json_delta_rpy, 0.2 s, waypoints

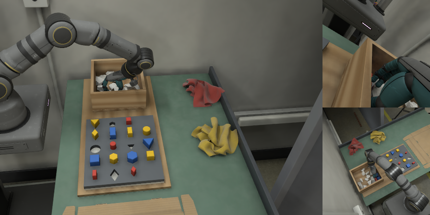R 423 140 72, -13 -3 -99, -91 40 10, 29, tips 13 19 104, 18 60 105, 3 61 105. Base. Camera 421 -851 897, 15 72 -67, 99 -16 5

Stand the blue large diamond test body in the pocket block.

{"arm": {"position": {"x": -0.6, "y": -0.6, "z": -16.4}, "rotation": {"roll": -0.5, "pitch": -0.2, "yaw": 0.1}, "grip": 0.37, "thumb": {"thumb_x": 0.2, "thumb_y": 0.6, "thumb_z": 0.0}, "index": {"index_x": 0.0, "index_y": -0.8, "index_z": 0.0}, "middle": {"middle_x": 0.1, "middle_y": -0.8, "middle_z": -0.1}}}
